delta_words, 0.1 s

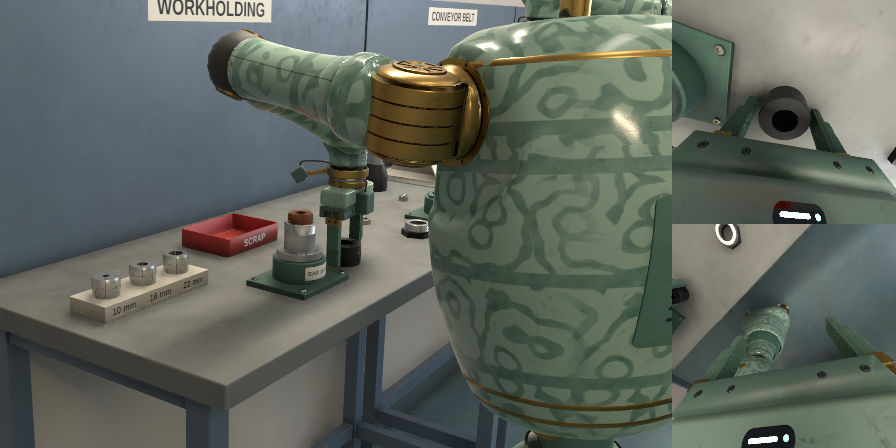R 357 156 1430, 0 100 0, 86 0 51, 110. L 31 405 1336, 1 100 0, 44 0 90, 72. Base. Camera 422, 1 26 97, 100 -4 0

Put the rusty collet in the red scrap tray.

R right 0 L up 8 tipaway 0 B500500500
